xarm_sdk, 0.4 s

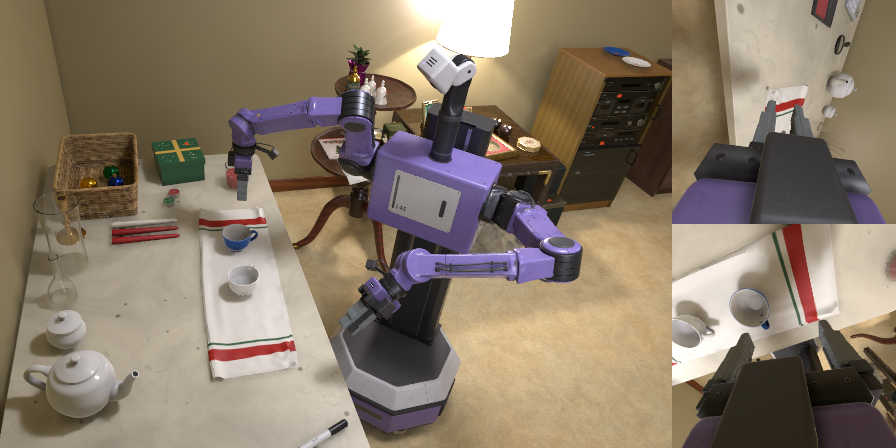R 297 -512 180, 2 -1 -100, -85 -53 -1, 94. L 599 5 152, 61 -44 -66, 44 -51 74, 24. Camera 1461 304 1119, -74 -31 -60, -46 88 10
right.set_servo_cartesian([297.5, -511.6, 180.2, -179.2, -1.3, -58.1])
right.set_gripper_position(850)
left.set_servo_cartesian([598.7, 5.0, 152.3, 131.7, -6.9, 48.4])
left.set_gripper_position(219)

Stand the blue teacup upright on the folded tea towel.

right.set_servo_cartesian([251.3, -533.8, 228.3, -179.8, 3.9, -66.8])
left.set_servo_cartesian([598.6, 4.9, 152.4, 131.8, -6.9, 48.4])
